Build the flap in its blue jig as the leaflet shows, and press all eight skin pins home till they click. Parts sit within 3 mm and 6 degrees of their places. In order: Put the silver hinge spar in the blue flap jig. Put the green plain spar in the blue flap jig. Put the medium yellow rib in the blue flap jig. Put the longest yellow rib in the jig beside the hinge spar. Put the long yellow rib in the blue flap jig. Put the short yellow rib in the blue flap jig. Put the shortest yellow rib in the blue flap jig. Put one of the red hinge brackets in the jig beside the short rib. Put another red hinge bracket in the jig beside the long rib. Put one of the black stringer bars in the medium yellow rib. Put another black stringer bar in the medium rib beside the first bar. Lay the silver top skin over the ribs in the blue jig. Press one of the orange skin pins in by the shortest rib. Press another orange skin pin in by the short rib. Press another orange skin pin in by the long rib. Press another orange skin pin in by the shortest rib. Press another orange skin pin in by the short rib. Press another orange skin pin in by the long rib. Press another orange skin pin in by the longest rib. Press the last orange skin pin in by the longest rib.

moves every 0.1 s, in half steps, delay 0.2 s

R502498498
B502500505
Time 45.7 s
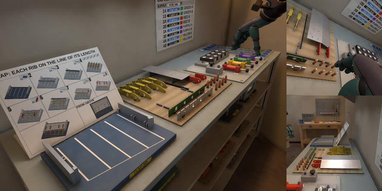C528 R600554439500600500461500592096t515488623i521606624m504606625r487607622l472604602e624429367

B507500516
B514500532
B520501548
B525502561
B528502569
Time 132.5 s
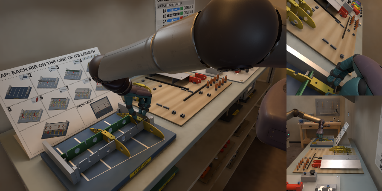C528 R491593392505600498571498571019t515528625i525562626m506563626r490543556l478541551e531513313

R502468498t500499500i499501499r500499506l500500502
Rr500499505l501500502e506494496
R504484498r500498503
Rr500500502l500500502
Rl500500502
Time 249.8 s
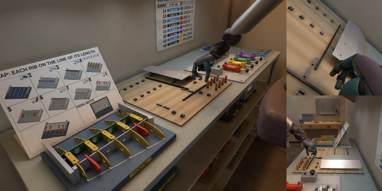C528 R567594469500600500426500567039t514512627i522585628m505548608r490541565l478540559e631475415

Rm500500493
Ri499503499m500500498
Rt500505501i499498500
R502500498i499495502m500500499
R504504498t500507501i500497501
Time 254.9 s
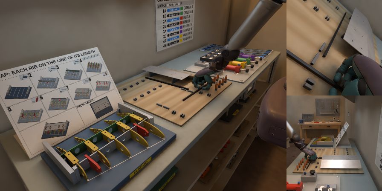C528 R569611470500600500428500569004t518533607i518561607m506543574r490540566l479539560e625484424

Ri501495500
Rt500501500i501495500
Rt500496500i500495500
Rt500499499i500499499
Rt500503498i500498498m500500498r500500498l500500498
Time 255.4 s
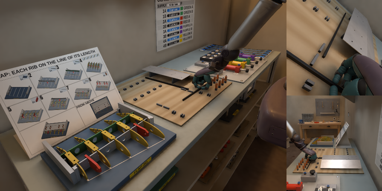C528 R568611471500600501428500569000t518537607i519556608m506543574r490540566l479539560e625484424

Ri500498498m500500497r500500497l501500497
Rt501505498i501495498m500500497r500500497
Rt501505497i501494497m500500497r500500497l501500497
Rm500500497r500500497
Rt500506497i501493497m500500497r500500497l500500498
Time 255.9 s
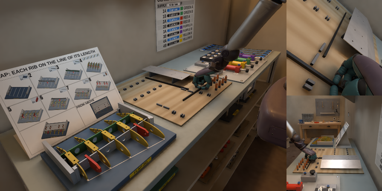C528 R568611470500600500428500569000t518537606i519555607m507543571r490540563l479539557e625484424

Rm500500497r500500497l500500498
Rm500500497l500500498
Rm500500497r500501497l500501498
hold
Rt501507497m500501498l500501499
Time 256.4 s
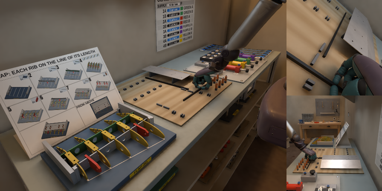C528 R568611470500600500428500569000t518537606i519554607m507543566r490540559l479539553e625484424

hold
Rm500501499r499501499l500501499
R502500496
R502496496
R504492496r500502499
R504486498
R502480500
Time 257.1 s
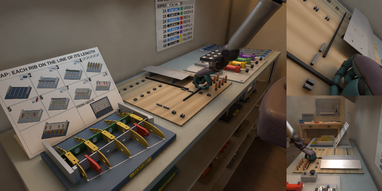C528 R569611470500600500428500569000t518537606i519554607m507545563r490542556l478541551e625484424

R502478498
R500480498
hold
Ri502492495
hold
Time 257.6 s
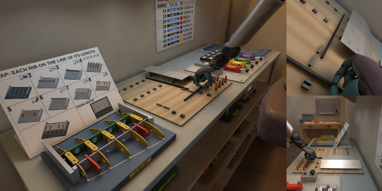C528 R569608470500600500428500569000t518537606i519554608m507545563r490543556l478541551e626482422

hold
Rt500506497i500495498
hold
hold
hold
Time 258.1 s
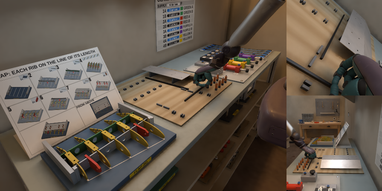C528 R569608470500600500428500569000t518540605i520550606m507545563r490543556l478541551e626481422

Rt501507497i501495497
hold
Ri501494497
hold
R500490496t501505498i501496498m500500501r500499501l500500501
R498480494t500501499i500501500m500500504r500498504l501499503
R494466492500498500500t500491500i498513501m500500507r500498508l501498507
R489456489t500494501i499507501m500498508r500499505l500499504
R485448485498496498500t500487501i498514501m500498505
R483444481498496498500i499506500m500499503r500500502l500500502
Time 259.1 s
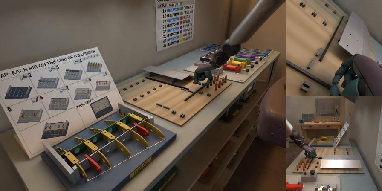C528 R568605470500600500428500569000t518536605i519558607m507544569r490541562l479540556e626480421

R483452481498496498500t499487501i498514500m499501502l500500502
R487464483498496498500t499490502r500500502
R491478486t499493500r500500502l500500501
Rr500499502l501499501
hold
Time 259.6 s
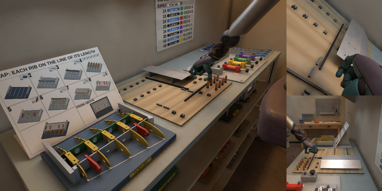C528 R565596467502600499426502567025t517519608i516574608m506544574r490541565l478540558e627474415

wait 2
Ri500501501m500500501
Rt501497506i500506508m500500508
Rt501488514i501516515m499509529
Rt498479516i505524514m499537546
Rt497477509i505521506m501559538
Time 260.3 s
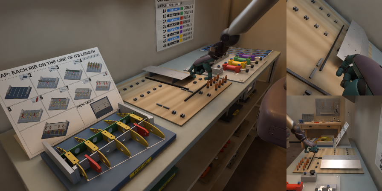C528 R565595466502600499426502567029t517517608i516578611m506543577r490540566l479539559e627473415

Rt499483502i506510501m502544519
Rt500492499i504504499m501524501
Rt500497499m500510499
hold
Rt500502501i500499501m500499501
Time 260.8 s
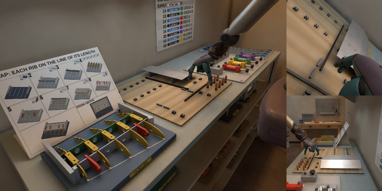C528 R565595466502600499425502567096t515489623i523605624m506599626r490540566l479539559e627473415

R502500498t500505501i500495501m500496500
R502502498t500506501m500498500
R502506498t500514501i500486501m500489500
R500510498t500513500i500487500m500488500
R500512498t500511500i500488500m500488500
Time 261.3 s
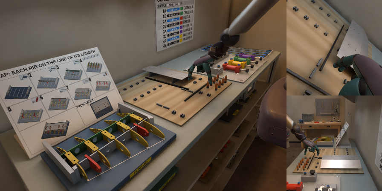C528 R565595466502600499426502567093t515493624i524601625m506602625r490540566l479539559e627473415

R500512500t500512500i500489500m500488500
R502516500t500514500i500488500m500488500
R502520498t500513500i500488500m500488500
R502524498t500510500i500488500m500488500
R500524498t500509500i500488500m500488500
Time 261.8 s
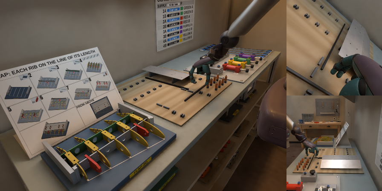C528 R565597466502600498425502567057t515511625i524583626m506584625r490540566l479539559e626475416

R500520498t500509500i500494500m500489500
R500514498t500503500i500494500m500495500
R500508498t500504500m500497500
Rt500504499i500497499m500498499r500500499
Rt500501500i500499500m500499500
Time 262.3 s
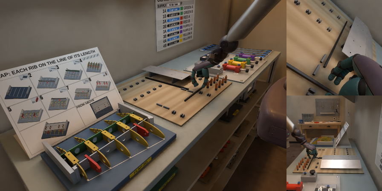C528 R565602467502600499426502567022t515528625i524566626m506565625r490540566l479539559e624477419

Rt500501500
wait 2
Rm500499500
R502502498
R502504498t500501500i500499500
R502508496m500499500
R502510496t500501500i500499500
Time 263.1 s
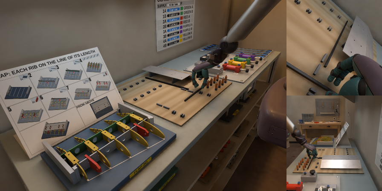C528 R565603467502600499426502567017t515531624i524563626m506563625r490540566l479539559e624477419

R502512496
R502514498
R502512498
R502508498
R502504498
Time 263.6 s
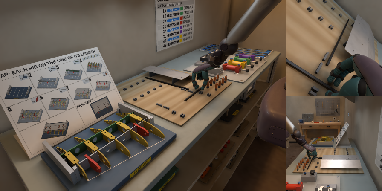C528 R565605466502600499426502567015t515532624i524562626m506562625r490540566l479539559e623478420

hold
hold
hold
R500500498502500502500
R500502500
hold
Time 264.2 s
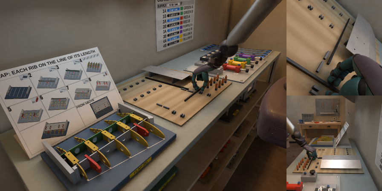C528 R565606466502600499425502567015t515532624i524562626m506562625r490540566l479539559e623479421

hold
hold
R500502498502500502500t500505500i500495500m500495500
R502502498502500504500
R502502498t500505500i500494500m500495500
Rt500506500i500493500m500495500
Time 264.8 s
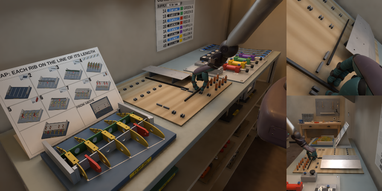C528 R565606467501600499425501567014t515532624i524561625m506562625r490540566l479539559e623480421

Rt500506500i500494500m500495500
Rt500503499i499499499m500495499
Rt500507498i499496498m500499499
Rt501512496i498494498m500498498r500501498l500501498
Rt501515495i498493498m500496497r500500497l500500497
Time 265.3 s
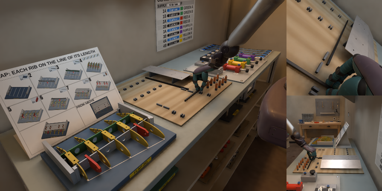C528 R565606467499600500425499567003t515536626i524554627m506554626r490540566l479539559e625480421

R500500498r500500497l501500497
Rt501515495i499492497m500495498r500500497l501500498
R500498500r500500497l501501498
Rr500500497l500500498
hold
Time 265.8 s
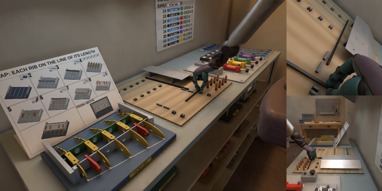C528 R565606466500600500425500567001t515537625i523553626m506554625r490540562l479539556e625480421

R500500498m499494497r500501497l500500498
hold
hold
Rt502514495r500501498l500501499
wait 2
R500498498r499501499l500501499
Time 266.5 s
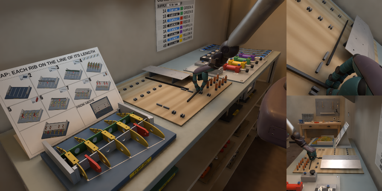C528 R565606467499600500425499567001t515537625i525552626m506554625r490541557l479540552e625480421

R500496498
R500492498
R502486500
R502484500
R502484500
R496486502502502500500
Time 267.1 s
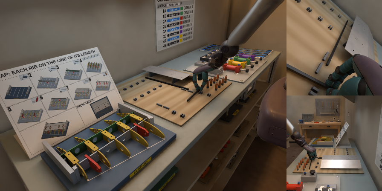C528 R565606467499600500425499567001t515537625i525552626m506555625r490542556l478542551e625480421

R492490506502506500500
R487494511502508500500t503514495r500501500
R483496513500510500500
R483498515500510500500
R483496515500510500500
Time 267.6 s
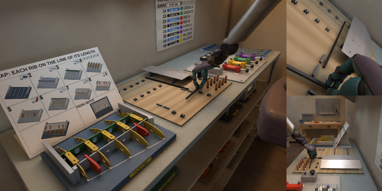C528 R564603468499600501427499568001t515537625i525552626m506554625r490543556l478542551e623478420

R483496513500510500500
R485498511500508500500
R490502506
R494504504500504502500
R500506502498502502500
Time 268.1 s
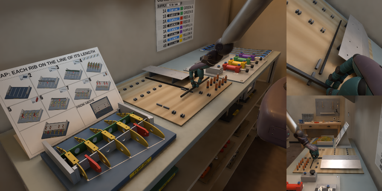C528 R561603471499600500432499573001t515537625i525552626m506554625r490543556l478542551e615477421

R500504500
hold
hold
hold
R502500498500500502500
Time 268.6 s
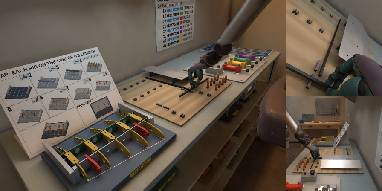C528 R560604472499600500433499574001t515537625i525552626m506554625r490543556l478542551e615478422

R502502498498500502500t502511497i498495498m500495498
Rt501504499i499498499m500498499
Rt500499500i500501500m500501500
Rt500497500i500503500m500503500
Rt500495500i500505500m500505500
Rt500492499i500512500m500508500r500498503l500500503
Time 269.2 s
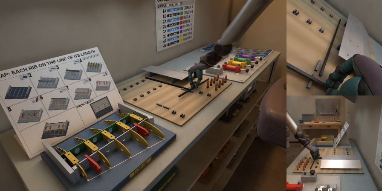C528 R560605472498600499433499574003t515536625i525554626m506555625r490543556l478542551e616479422

Rt500496500i500508500m500506500r500497504l500499503
Rt500499500m500503500r500500505l501498506
Ri499500500r500500503l500499503
Rr500500502l500500503
Rr500500502l500500502
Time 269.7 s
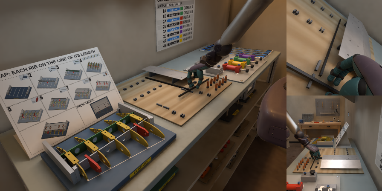C528 R560605472498600499433499574019t515529625i525564626m506563625r490541560l478540555e616479422

Rr500500502
Rr500500502
Rr500500502l501500501
hold
Rr500499501l500499501
R502498500500498502500r500499501l500499501
R506500504
R510502507502496502500
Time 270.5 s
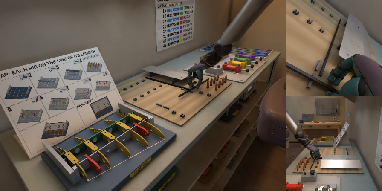C528 R560605472498600499433499574018t515530625i524563626m506563625r490541565l479539559e616479422

R515502511502496502500
R517502513502494504500
R519502515502494504500t500501500i500499500
R517500515502494504500
R517502513502494504500
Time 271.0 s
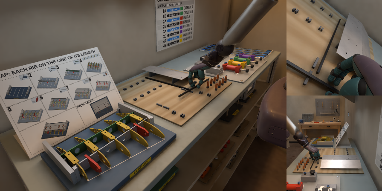C528 R562605474496600499431498572018t515530625i524563626m506563625r490540566l479539560e622481423

R512500509
R512500507
hold
hold
hold
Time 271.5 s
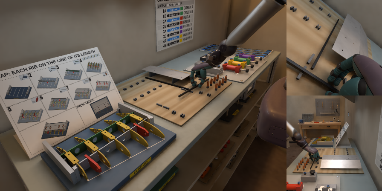C528 R565606476494600500429496570017t515531625i524563626m507563625r490540566l479539560e631486424

hold
Rt500506500i500493500m500495500
R500500498
Rt500506500i500492499m500495500
Rt500505500i500493499m500495500
Rt500501500i500497500m500495500
